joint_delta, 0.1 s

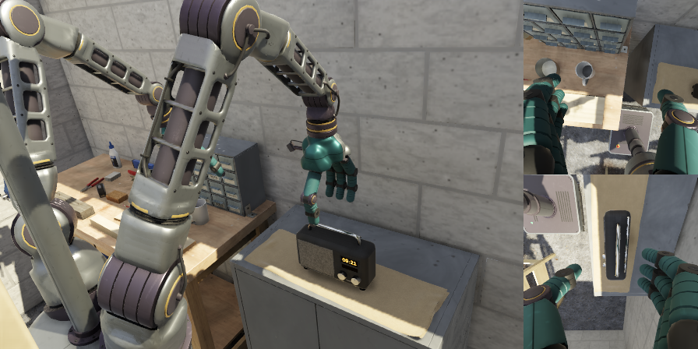R joints -21 26 -21 103 -13 52 9, 653 -214 293, 1 0 -100, 100 1 1, 129, tips 0 -80 232, 37 77 235, 0 77 235, -37 77 235. L joints -26 13 -41 118 -14 28 92, 644 365 308, 33 2 -94, 11 -99 2, 202, tips 0 120 232, 37 -117 235, 0 -117 235, -37 -117 235. Torso joints 221. Camera -234 -768 935, 67 60 -44, 61 -78 -13

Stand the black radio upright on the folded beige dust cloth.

R497495500494500520500501t500500500i500500500m500500500r500500500 L501502501499501499499500t500499500i500500500m500500500r500500500
